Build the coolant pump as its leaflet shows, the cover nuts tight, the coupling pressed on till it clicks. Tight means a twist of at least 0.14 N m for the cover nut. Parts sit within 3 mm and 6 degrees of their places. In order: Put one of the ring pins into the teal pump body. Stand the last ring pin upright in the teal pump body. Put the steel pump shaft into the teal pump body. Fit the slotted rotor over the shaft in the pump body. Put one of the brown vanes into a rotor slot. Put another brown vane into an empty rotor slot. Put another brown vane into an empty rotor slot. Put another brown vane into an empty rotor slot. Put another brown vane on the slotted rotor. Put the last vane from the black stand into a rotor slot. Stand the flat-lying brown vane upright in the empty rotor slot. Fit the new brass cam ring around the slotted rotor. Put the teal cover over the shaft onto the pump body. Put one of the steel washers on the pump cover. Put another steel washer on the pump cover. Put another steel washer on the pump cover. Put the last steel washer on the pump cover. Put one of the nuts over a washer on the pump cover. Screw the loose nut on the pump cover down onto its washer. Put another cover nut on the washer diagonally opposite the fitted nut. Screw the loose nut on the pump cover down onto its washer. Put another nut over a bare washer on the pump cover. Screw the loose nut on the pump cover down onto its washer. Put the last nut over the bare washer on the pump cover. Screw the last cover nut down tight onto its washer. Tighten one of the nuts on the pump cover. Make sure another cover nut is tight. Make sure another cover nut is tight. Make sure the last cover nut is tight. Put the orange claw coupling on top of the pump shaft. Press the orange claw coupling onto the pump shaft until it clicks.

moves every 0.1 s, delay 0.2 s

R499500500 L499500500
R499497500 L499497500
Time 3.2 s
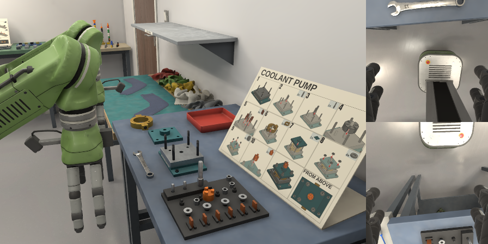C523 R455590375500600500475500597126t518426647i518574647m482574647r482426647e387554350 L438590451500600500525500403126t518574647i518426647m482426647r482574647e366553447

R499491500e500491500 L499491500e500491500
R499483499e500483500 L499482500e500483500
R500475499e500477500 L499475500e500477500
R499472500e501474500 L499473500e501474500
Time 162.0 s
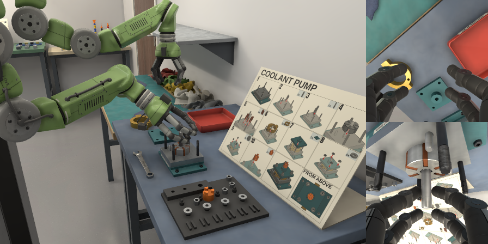C523 R503597463577562487518499598012t518486646i518514647m482514646r482486647e403564414 L486579548500600500594500467055t519535646i518464646m482465647r482535646e416539522

hold
hold
hold
R500494499500492506500t500505500i500494499m500496500r500506499
R501487500501482513500
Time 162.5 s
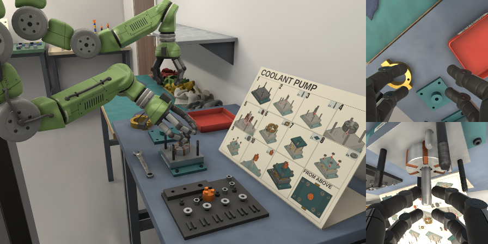C523 R503597463577562486518500598012t518486646i518514647m482514646r482486647e403564414 L486579548500600500594500467055t519535646i518464646m482465647r482535646e417539522

R503482503500475518500i500495500r500506500
R505482507498470522500t500505500i500496500m500496500r500504500
R508488514496466524500i500496500m500496500r500504500
R510497519493465524500t500504500i500495500m500496500r500504500
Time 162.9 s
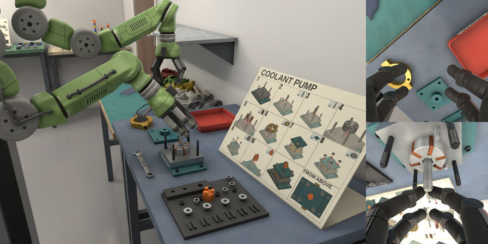C523 R504592465561579508486501599001t518492646i518509647m482510646r482492647e405563416 L486579548500600500594500467055t519535646i518464646m482465647r482535646e416539522

R510507518490465523500t500503500m500496500
R508512514488467521500t500504498i500495498m500495498r500505498
R504514508487471517500t500508496i500489495m500490495r500511495
R501514504488476513500t500509496i500488494m500489495r500512494
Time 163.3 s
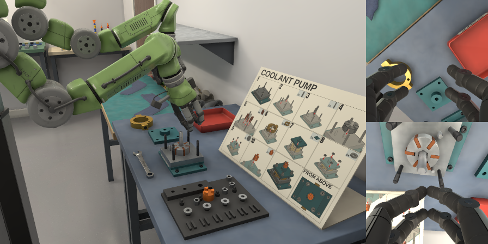C523 R507594472525595519440500580000t518494647i518507647m482507647r482494647e426557426 L486579548500600500594500467055t519535646i518464646m482465647r482535646e416539522

R499514501491482509500r500511495
R499513500494489505500i500489495
R499508500497495502500
R499503499
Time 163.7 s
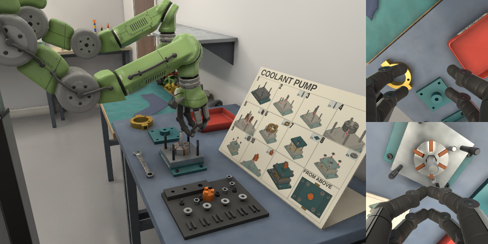C523 R508600473507599510421500561000t518495647i518506647m482507646r482495647e436553432 L486579548500600500594500467055t519535646i518464646m482465647r482535646e416539522

hold
hold
R499504500
R498508501
R498508500
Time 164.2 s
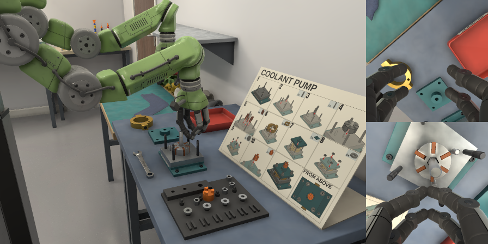C523 R508601473507599509420500561000t518495647i518506647m482507646r482495647e436553432 L486579548500600500594500467055t519535646i518464646m482465647r482535646e416539522

R498505499
R498502498
R497500497
hold
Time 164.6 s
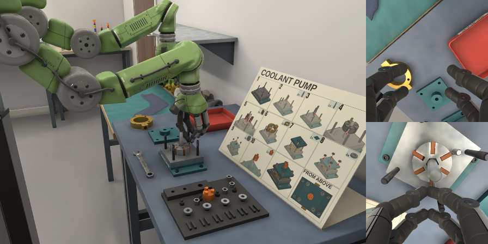C523 R507605473506599509420500561000t518495647i518506647m482507646r482495647e435553432 L486579548500600500594500467055t519535646i518464646m482465647r482535646e416539522

R498500497
R498500498
hold
R499498500
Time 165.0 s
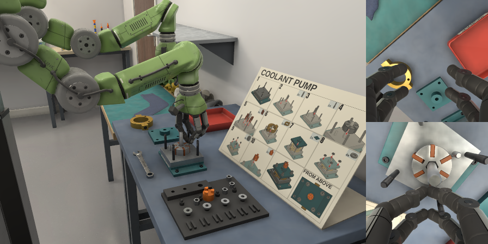C523 R507605472507599509420500561000t518495647i518506647m482507646r482495647e435554431 L486579548500600500594500467055t519535646i518464646m482465647r482535646e416539522

R500497500
R500491501
R500487501
R500489500
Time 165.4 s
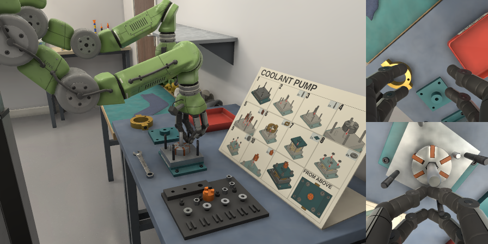C523 R507604473507599509420500561000t518495647i518506647m482507646r482495647e435553431 L486579548500600500594500467055t519535646i518464646m482465647r482535646e416539522

hold
hold
hold
R497489503500496500500t500502498i500494497m500495497r500505497 L490499509500496500500
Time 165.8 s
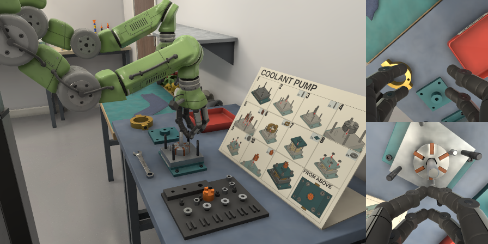C523 R507601473507599509420500561000t518495647i518506647m482507646r482495647e436553432 L486579548500600500594500467055t519535646i518464646m482465647r482535646e416539522

R492480509499492500500t500480503i500517503m500518503r500482503 L481499520500492500500
R483480522499488500500t500461503i500543502m500543502r500456502e502497505 L470499531500487500500e485496504
R473487534498485501500t500450500i500552500m500551500r500448500e497495514 L463498539500484500500
R466495544498482501500t500463497 L457499546500481500500
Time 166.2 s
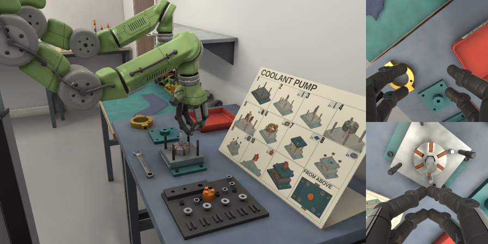C523 R505596476506599509416500555010t518486648i518512648m482513647r482489648e435552434 L481579553500600500597500474055t519535646i518464646m482465647r482535646e412539523

R463503549498480501500 L455499549500480500500
R462510551498479501500 L453500551501479501500
R463511551498479501500 L453498551501478501500
R462513549498480501500 L453498551501478501500
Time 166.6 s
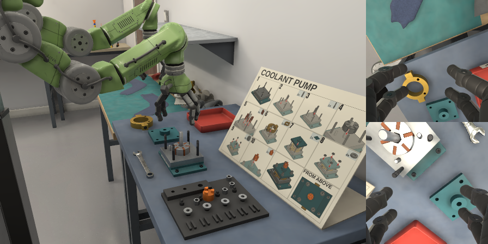C523 R491595494503600507405501531100t518442647i518558647m482558647r482443647e433550442 L464579573501600499600499501055t519535646i518464646m482465647r482535646e406538527

R462513549499480501500r500499500 L453498550500479501500
R461513549499479500500 L454499549500480501500
R462512550499479500500 L457498546501481501500
R463511548499481500500 L465499538501484501500
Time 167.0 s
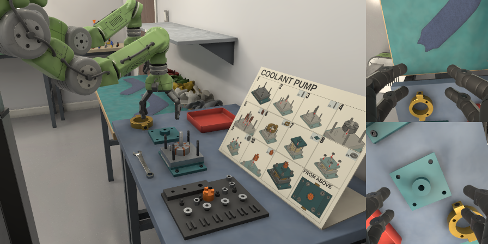C523 R476601516500600503400500501102t518441646i518559647m482559646r482441647e430547453 L445579594501600499595500532055t519535646i518464646m482465647r482535646e403537534

R466511543499483500500 L473501528501488501500
R474514532500485500500 L485501515
R483516521500489500500
R492511509501494500500 L500498498501500500500
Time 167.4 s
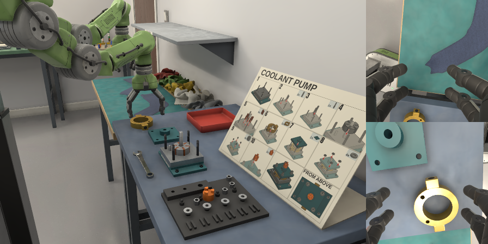C523 R461606535500600500403500474102t518441646i518559647m482559646r482441647e427540466 L431579610500600499586500551055t519535646i518464646m482465647r482535646e402537541

R497503502
hold
hold
hold
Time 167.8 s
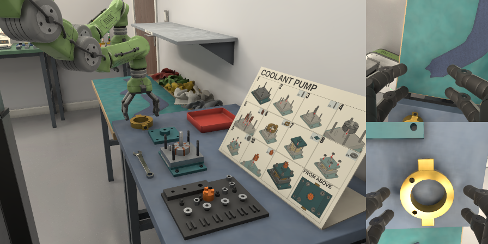C523 R458610539500600500406500467102t518441646i518559647m482559646r482441647e427539469 L431579610500600500586500551055t519535646i518464646m482465647r482535646e402537541

hold
R500500499
R501500499 L499499498
hold
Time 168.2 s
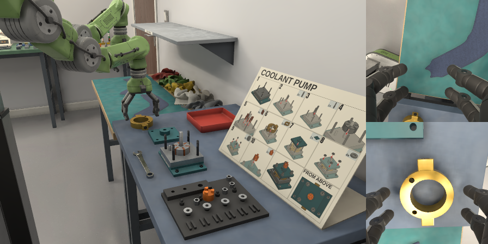C523 R458610539500600500406500467102t518441646i518559647m482559646r482441647e427539469 L431579610500600500586500551055t519535646i518464646m482465647r482535646e402537541

hold
hold
hold
R498504498t500506500i500496500m500494500r500505500
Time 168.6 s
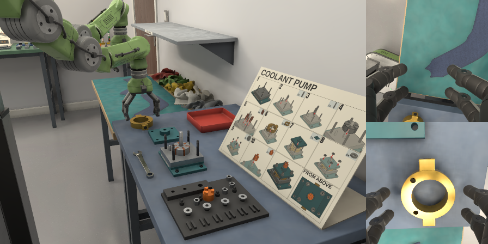C523 R458610539500600500406500467102t518441646i518559647m482559646r482441647e427539469 L431579610500600500586500551055t519535646i518464646m482465647r482535646e402537541

R497509497
R498512497i500496500m500494500
R499512499i500495500m500494500r500505500
R499510499m500494500r500505500
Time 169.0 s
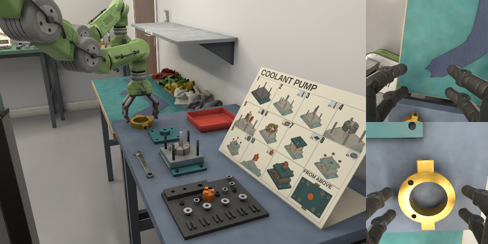C523 R458613539500600500406500467093t518446646i518556647m482554646r482445647e427539469 L431579610500600500586500551055t519535646i518464646m482465647r482535646e402537541

R499506499t500501500i500495500m500494500r500505500
Rt500503500i500495500m500494500r500505500
Rt500504500i500495500m500494500r500505500
Rt500504500i500495500m500499500r500505500
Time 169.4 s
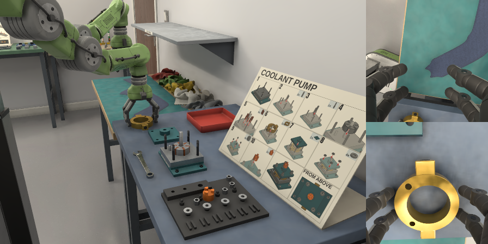C523 R458617539500600500406500467087t518448646i518550647m482548646r482451647e427539469 L431579610500600500586500551055t519535646i518464646m482465647r482535646e402537541

Rt500504500i500495500r500501500
Rt500504500i500499500r500499500
Rt500504500i500492500m500491500r500508500
Rt500517499i500473497m500471497r500529497
Rt500530495i500455489m500454489r500546489
R499497499t500534493i500451485m500450485r500550485
